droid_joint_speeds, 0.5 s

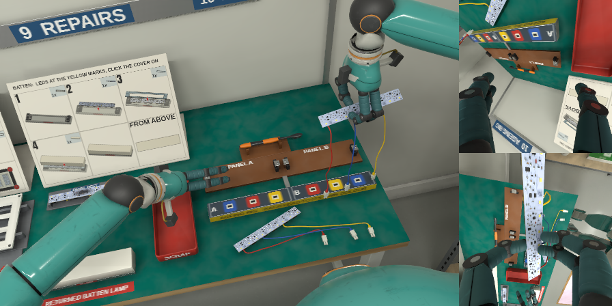R joints 114 56 -65 92 104 -104 -127, 496 -124 274, 0 0 -100, -98 -20 0, 16, tips 0 -20 129, 12 15 131, -12 10 131. L joints 44 91 -26 125 85 -39 -54, 499 232 158, 53 -51 -67, 35 86 -37, 126, tips 0 75 146, 12 -74 147, -12 -74 147. Torso joints 436. Base. Camera -82 176 910, 65 -3 -76, -17 -98 -10

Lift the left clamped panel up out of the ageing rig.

[-0.01, 0.00, 0.00, 0.00, 0.00, 0.01, 0.00, 1.00, 0.000, 0.000, 0.000, 0.000, 0.000, 0.000, 0.000, 0.000, 0.000, -0.05, -0.03, 0.06, 0.01, 0.37, -0.21, -0.36, 0.00, 0.000, 0.000, 0.000, 0.000, 0.000, 0.000, 0.000, 0.000, 0.000, 0.003, 0.000, 0.000, 0.000]
